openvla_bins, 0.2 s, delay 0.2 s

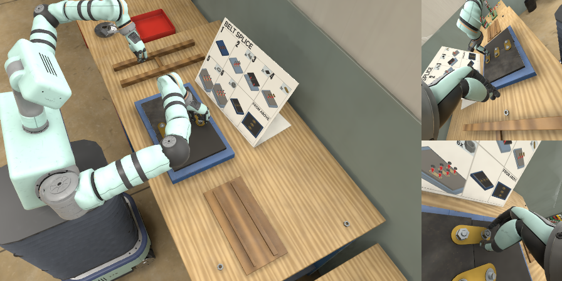R -40 -78 1224, 0 56 83, 97 21 -14, 19, tips 13 17 104, 13 61 106, 5 37 62. L -279 -315 1270, -2 55 83, -78 -53 34, 0, tips 11 -47 100, 16 -33 102, 4 -37 103. Base. Camera 1887, 0 -55 -83

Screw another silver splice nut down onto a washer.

128 128 128 129 84 62 60 128 128 128 128 128 128 128 128 128 128 128 128 128 128 128 0 128 128 128 128 128 128 128 128 128 128 128 128
